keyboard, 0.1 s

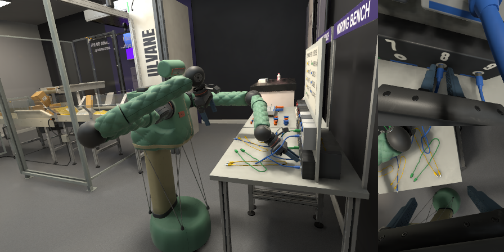R 85 211 1001, 30 92 24, -38 34 -86, 110. L 507 479 1022, 71 62 -32, -41 0 -91, 24. Base. Camera 1374, -2 24 97, 100 10 0

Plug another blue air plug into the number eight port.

-
